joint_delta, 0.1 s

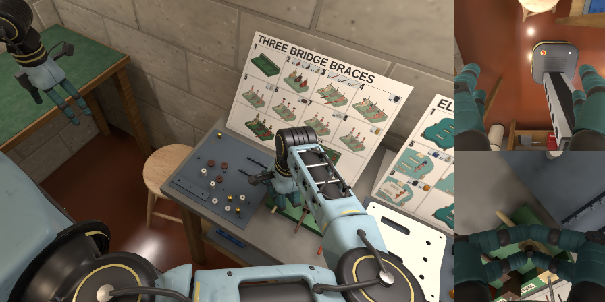R joints 82 61 -99 101 83 -75 -8, 466 -294 887, 0 0 -100, 66 75 0, 0, tips 19 -5 107, 19 5 107, -19 10 109, -19 -10 109. L joints -7 127 13 140 -62 66 -39, 318 250 1047, 0 0 -100, 0 -100 0, 112, tips 19 66 131, 19 -66 131, -19 -66 131, -19 66 131. Torso joints 729. Base. Camera 93 -344 1553, 51 29 -81, 52 -86 2

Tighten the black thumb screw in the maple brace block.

R494493502494498502566500t500506495i500490491m500485488r500515488 L499501501499501500500500 B500500500
